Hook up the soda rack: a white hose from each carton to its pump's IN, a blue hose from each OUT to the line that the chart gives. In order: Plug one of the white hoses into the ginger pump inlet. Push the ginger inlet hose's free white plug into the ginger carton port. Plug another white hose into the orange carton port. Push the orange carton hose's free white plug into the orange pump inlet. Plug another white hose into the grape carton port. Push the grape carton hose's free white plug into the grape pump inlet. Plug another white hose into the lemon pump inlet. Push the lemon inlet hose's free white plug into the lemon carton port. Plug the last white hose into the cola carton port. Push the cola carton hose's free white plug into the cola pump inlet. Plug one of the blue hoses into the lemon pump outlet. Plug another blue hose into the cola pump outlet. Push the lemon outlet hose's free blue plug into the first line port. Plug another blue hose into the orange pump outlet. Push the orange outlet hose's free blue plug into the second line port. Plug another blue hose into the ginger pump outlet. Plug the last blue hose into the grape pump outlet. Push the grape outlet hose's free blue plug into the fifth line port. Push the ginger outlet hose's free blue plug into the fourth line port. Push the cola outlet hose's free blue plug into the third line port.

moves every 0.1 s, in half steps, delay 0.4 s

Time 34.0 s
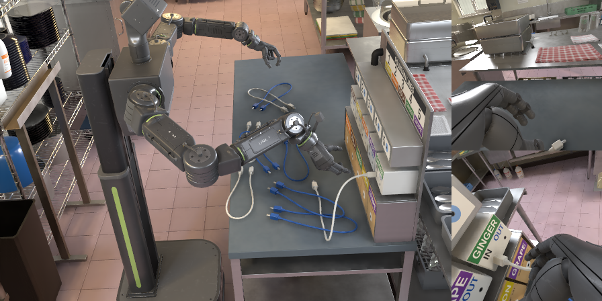C534 R567735577576550541513550414053t512498605i516583606m504545587r492534555l483533550e464709546 L530745778524587456412500453027t513481605i520441605m505441605r492466556l482467550e424696787

hold
hold
hold
hold
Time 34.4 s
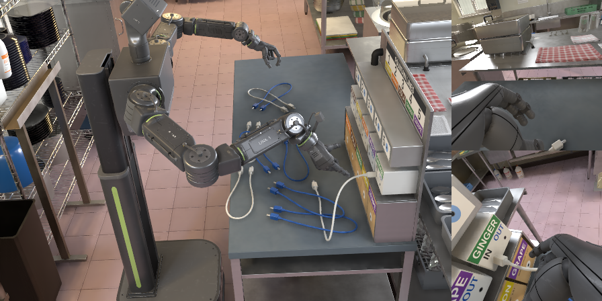C534 R567735577576550541513550414061t512489603i513589604m505537563r492534555l483533550e464709546 L529745778524587456412500453027t513481605i520441605m505441605r492466556l482467550e424696787

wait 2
R494500505498494498500t500501501i500499501
R491504513496486496500t500503501i499496502e495494494
R487508524490476497500i499493502
R486512532487468495500t500509502i500485503m500500499r500500499l500500499
R482518538483464496500t500504501i500499500m500501500r500500501l500499500
R481520542483460494500t500507501i500498500r500500499l499500500
R479520541483460494500t501520502i501486500m500500498r500500498l500500499
R476520539483460494500t500502499i500505498m500499500r499500500l500500501
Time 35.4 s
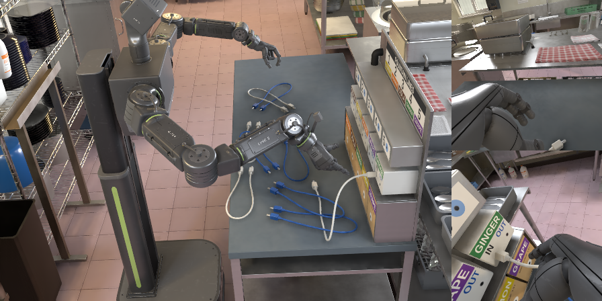C534 R566736579574550544519547414056t513492604i512584605m505536562r492534555l483533550e463709545 L530745778524587456412500453027t513481605i520441605m505441605r492466556l482467550e424696787

R477518541483460494500i500510497m500500501r500500501l500500501
R477518543483460494500t499505498i499501497l500500501
R479518545483460494500t500504499i500499497
R479520545483460494500t500499500i500509498
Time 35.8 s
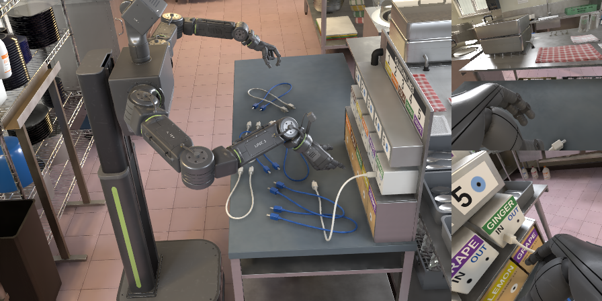C534 R564739586566553554538539416038t513503606i513570608m505537562r492534554l482533549e461710544 L530745778524587456412500453027t513481605i520441605m505441605r492466556l482467550e424696787

R481520542483458494500t500500499i500508499
R481518542483458494500t500504500i500498500
R480518540483460496500t500504500i500491500
R480520540483460496500t500505500i500490499e504494502
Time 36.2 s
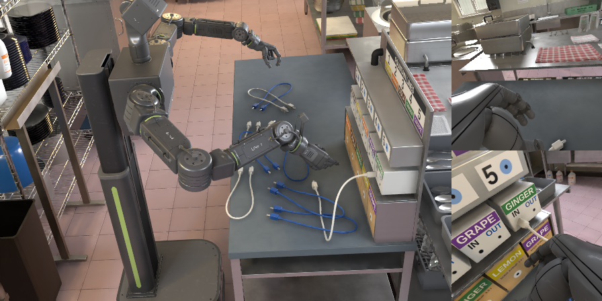C534 R560742593555557562557529423032t512508605i513569606m505537563r492534555l482533550e459711543 L529745778524587456412500453027t513481605i520441605m505441605r492466556l482467550e424696787

R480522539483460494500t500504500i500492500
R482526536483460494500i500496500
R484536532483460494500t500503500i500496500
R487546528483460494500t500503500i500496500
